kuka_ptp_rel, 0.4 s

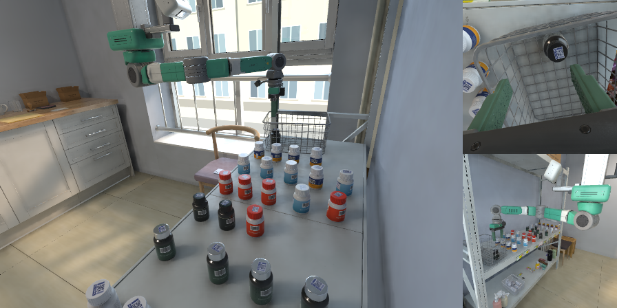R joints 14 92 -90 65 92 -91 41, 602 193 179, 1 0 -100, -17 98 0, 70. Torso joints 144. Base. Camera 925 -872 457, -43 81 -40, 89 45 -6

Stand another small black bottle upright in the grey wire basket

PTP_REL {A1 13.56, A2 0.49, A3 0.33, A4 9.83, A5 -0.28, A6 1.23, A7 -3.77}
SET_torso({t1 1.1})
